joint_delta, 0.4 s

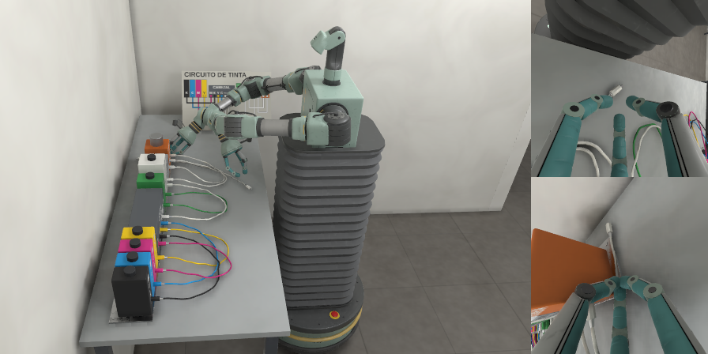R joints 57 48 -80 80 60 -25 -154, 673 -268 33, 71 35 -62, -55 -27 -79, 0, tips 0 -6 147, 6 4 147, -5 4 147. L joints 83 -16 -114 65 158 -126 75, 352 -48 68, -41 49 -77, -50 58 64, 24, tips 0 20 147, 17 -10 147, -17 -10 146. Torso joints 430. Base. Camera 462 1625 1181, -10 -82 -56, -99 10 4

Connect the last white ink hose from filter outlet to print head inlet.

R416539576627368431635501t500510494i487493492m512492492 L500501500500500500499499t500500500i500499500m500500500 B500500500
